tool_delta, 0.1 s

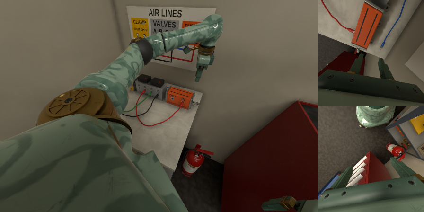R 328 400 -39, 0 100 0, -52 0 85, 110. L 205 287 510, 1 100 5, 27 -5 96, 44. Base. Head 59 45. Camera 467, 0 70 71, 100 0 0

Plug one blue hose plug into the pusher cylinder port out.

R500500500 L507538532498499520500 B500500500 E500500
